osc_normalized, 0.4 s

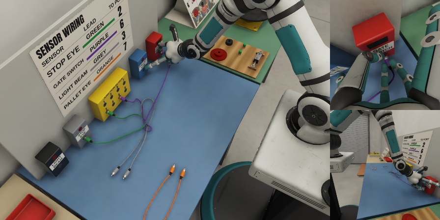R 704 -196 60, 76 -20 -62, -65 -24 -72, 18, tips 0 -16 147, 113 -36 129, 11 13 147, -11 13 147, -113 -37 129. Base. Camera 207 618 958, 30 -49 -82, -86 -51 -1

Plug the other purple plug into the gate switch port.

[0.021, 0.000, 0.007, 0.000, 0.000, 0.000, 0.72, 0.000, 0.000, 0.000, 0.000, 0.000, 0.000, 0.000, 0.000, 0.000, 0.006, -0.006, -0.009, 0.000, 0.000, 0.000, 0.000, 0.000, 0.000]
